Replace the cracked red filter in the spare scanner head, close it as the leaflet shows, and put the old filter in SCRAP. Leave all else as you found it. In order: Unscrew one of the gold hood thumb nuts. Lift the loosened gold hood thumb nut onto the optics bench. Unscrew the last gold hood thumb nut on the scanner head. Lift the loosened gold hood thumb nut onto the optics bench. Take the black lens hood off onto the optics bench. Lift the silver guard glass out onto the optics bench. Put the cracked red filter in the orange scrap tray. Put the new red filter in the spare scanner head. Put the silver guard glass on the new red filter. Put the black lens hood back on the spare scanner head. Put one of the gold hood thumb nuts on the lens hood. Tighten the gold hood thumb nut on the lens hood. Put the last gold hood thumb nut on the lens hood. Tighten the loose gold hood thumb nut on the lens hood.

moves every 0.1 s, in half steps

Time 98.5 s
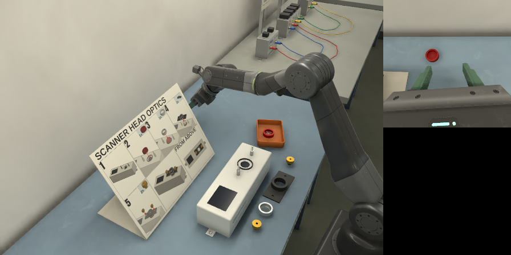C538 R487699536440575526539500592066e573618451

R418512482501468504500
R427512483501470504500
R445508487501476504500
R466502491501484504500
R484500495
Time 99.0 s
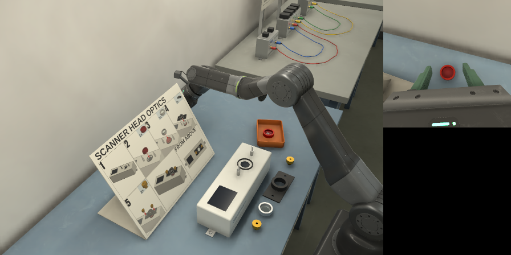C538 R470702533433573511516500599066e564628457

hold
R500498497500500500500
R502498499
hold
hold
R502512499
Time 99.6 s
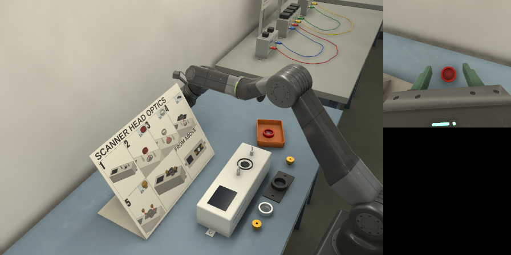C538 R469703532432573510515500599066e564629457

R502528499
R501540502
R503542500
R502536499
R502522499
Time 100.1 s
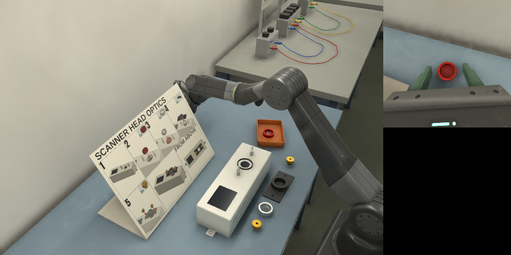C538 R469713533432573510515500599066e562632459

R502510499
hold
hold
R500498497500500500460
R500498497500500500460
R502498499500500500460
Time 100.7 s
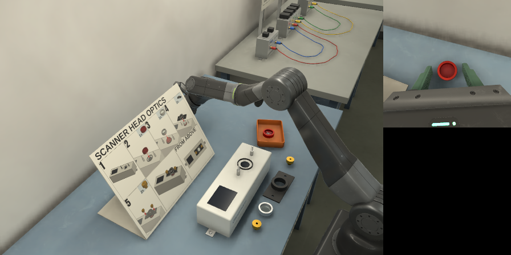C538 R469714533432573510515500599054e561633459

R502498499500500500460
R502498499500500500490
R502498499500500500490
R502498499500500500490
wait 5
R500482500
R499460498
R500430497
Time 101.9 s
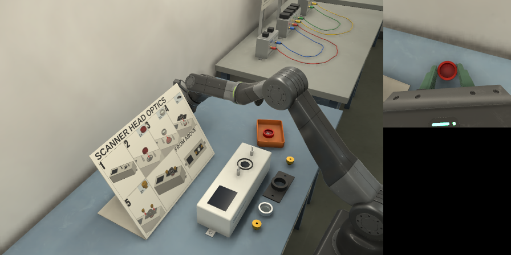C538 R469710533433573510515500599043e562631459

R503408498
R505398496
R511396494
R535406486500502500500
R561422478500506500500
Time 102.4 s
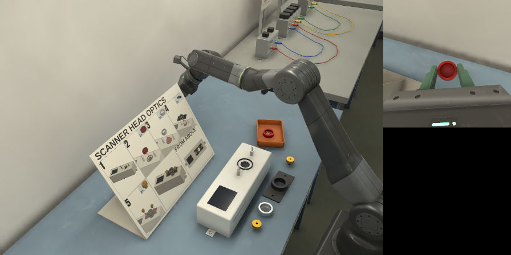C538 R472684531433573511516500599043e569622453

R584450472500510500500
R596476465500510500500
R599490458500510500500
R597496449500510497500
R590498440500508497500
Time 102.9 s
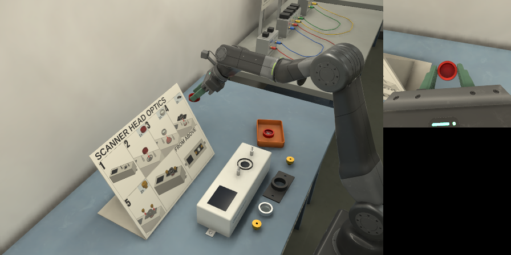C538 R498677521434573517525500597043e588605438

R581498428500508500500
R570498417500506500500
R561500408
R552500403
R545500401499502498500
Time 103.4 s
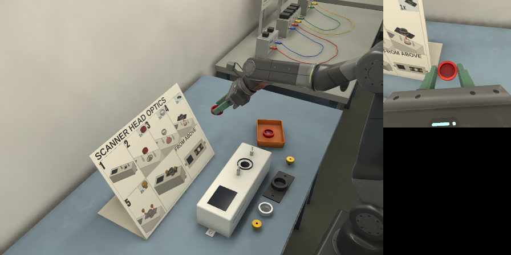C538 R517677498435573520529500596043e606595419

R540500397
R537502397
R537502397
R537502397
R535500398500502500500
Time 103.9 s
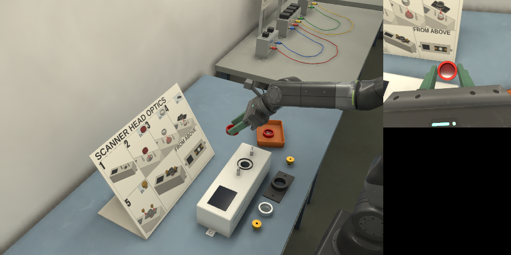C538 R528678470435573521530500595043e626592401

R534502399
R531508411
R524514432
R513530460
R504544485
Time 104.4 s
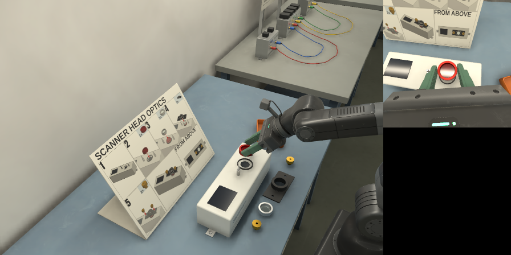C538 R535681449435573522531499595043e642594396

R499546496
R500538500
R501522502
hold
R500500500
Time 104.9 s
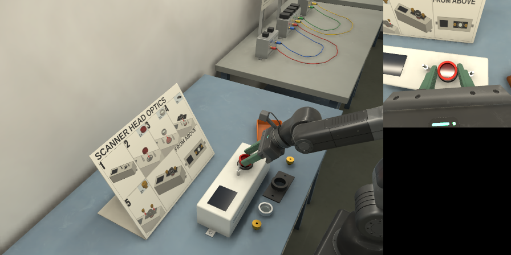C538 R535690449435573522531500595043e637593397

hold
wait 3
R498502501
hold
hold
hold
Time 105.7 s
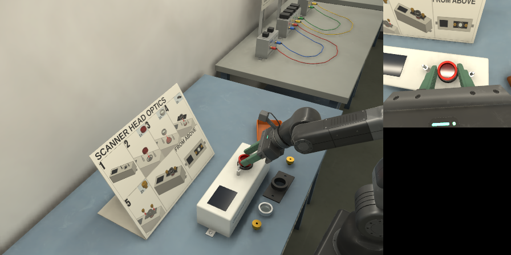C538 R535690449435573522531500595043e637593398

R501504502496502491500
R501508502492502483500
R500508500496500488500
R500506500499500496500
R500506500
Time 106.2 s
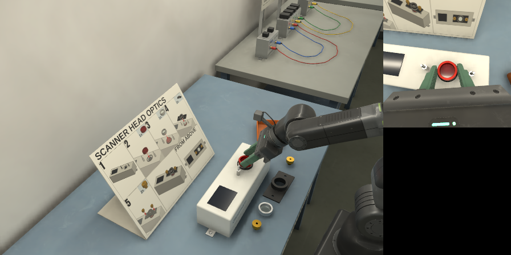C538 R535691449442579520532500595043e634592398

R497504502
R498504501502500506500
R502504499504500512500
R502502499504500509500
hold
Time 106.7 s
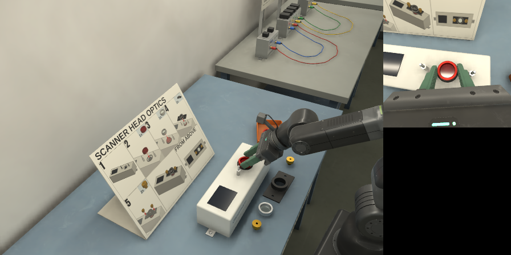C538 R535693449438575521532500595043e634592398

hold
R500500500500500503500
R500502500501500504500
R501502502501500504500
R500502500501500502515
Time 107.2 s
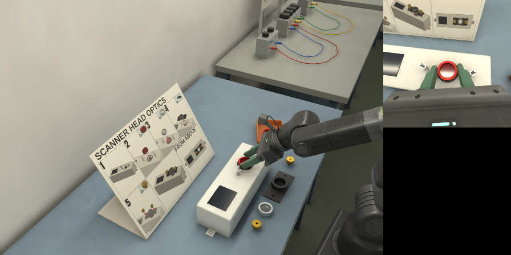C538 R535693449435573522532500595043e634592398

hold
hold
hold
hold
hold
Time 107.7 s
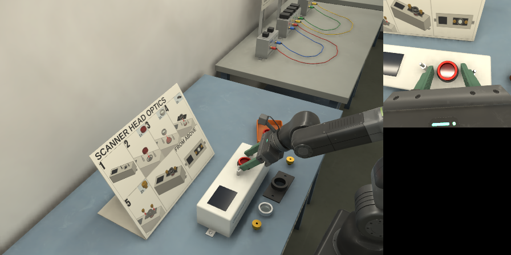C538 R535693449436573522532500595058e634592398

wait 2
R501486502
R501470502
R500450500
R500440500
R500448500
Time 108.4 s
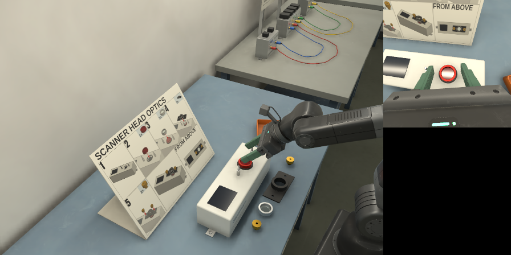C538 R535683449436573522532500595058e642594396

R500464500
R498480501
hold
hold
hold
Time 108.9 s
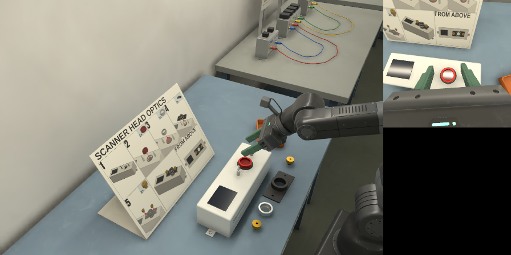C538 R535678449436573522532500595058e644594395

B496500500
B484499500
B468499500
R506496495 B456498499
B450498499
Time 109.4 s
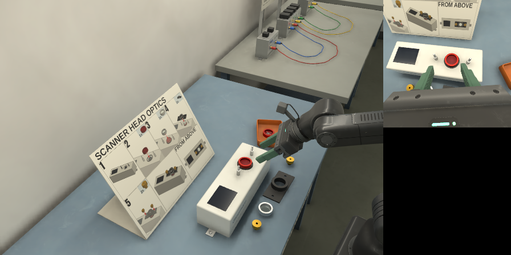C538 R547678440436573522532500595058e655594388

B452498499
B460499500
R497502502 B474499500
hold
hold
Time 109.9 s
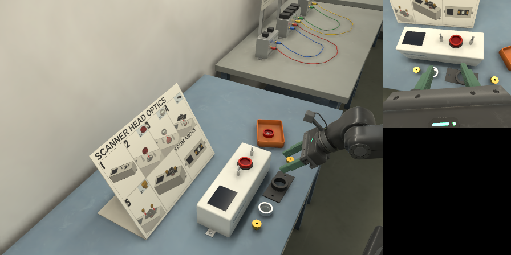C538 R560678431436573522532500595058e669594377

hold
hold
hold
hold
R499502498500500500508
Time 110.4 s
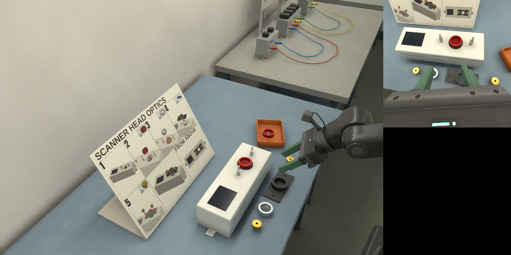C538 R559678432436573522532500595058e669594377

R491506492499498498500
R484514482498494494500
R473528468497488490500
R460540455496484488500
R458552452496482485500
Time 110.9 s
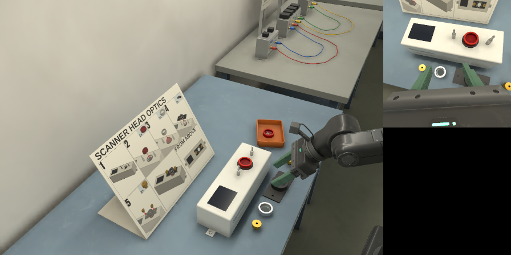C538 R552686423440579515523500597066e661593381

R463562455496484485500
R478568471497490492500
R490568487
R498554497
R500534500
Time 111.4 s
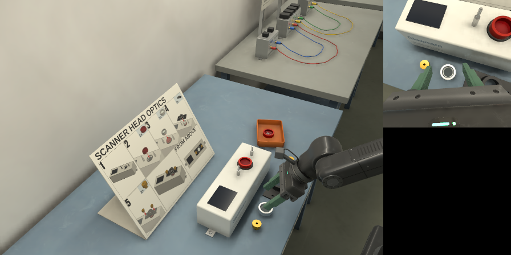C538 R548702418444582510517500599066e644592385

R502516499
R502504499
hold
hold
R500514500
R498528501
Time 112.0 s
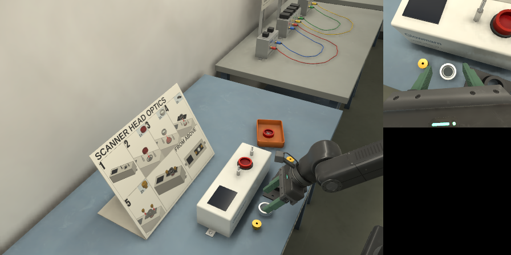C538 R548706418443582510517500599066e641592386

R501536502
R501538502
R500532500
R500522500
R502510499
